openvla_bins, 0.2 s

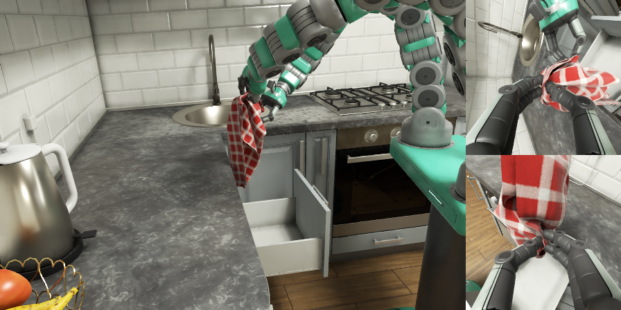R 78 -119 1270, -62 73 -31, -75 -42 51, 0, tips 0 -7 146, 12 6 147, -12 5 147. L 45 -198 1159, -18 20 96, 41 90 -12, 0, tips 0 11 146, 12 -6 148, -12 -7 148. Camera 1324, -6 -93 -36

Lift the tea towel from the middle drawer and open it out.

123 115 132 153 117 130 0 128 128 128 128 128 128 128 128 128 130 131 122 132 118 104 0 128 128 128 128 128 128 128 128 128
